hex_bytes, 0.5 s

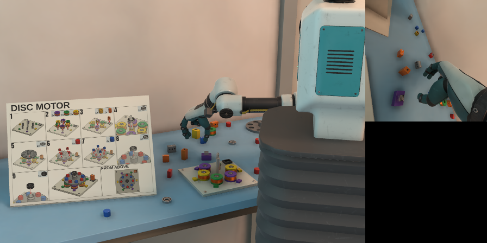R 44 716 1775, 5 97 23, -90 -6 43, 50, tips 15 14 124, 24 79 125, 6 79 125, -10 40 66, -21 39 60. Base. Camera 781, 0 35 94, 100 1 0

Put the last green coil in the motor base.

2D199C9388A877D5DE7AE800800800800800800800800800800800800800800800800800800
